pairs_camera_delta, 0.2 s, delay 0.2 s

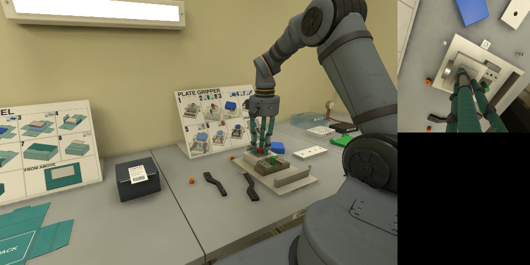R 233 62 714, 4 94 34, 100 -7 6, 32. Base. Camera 1222, -4 -94 -34

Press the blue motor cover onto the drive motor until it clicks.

position x=+0 y=-18 z=-6 rotation rx=+0.7 ry=-0.1 rz=+0.2 grip=+40 | base forward=+0 left=+0 turn_left=+0.0
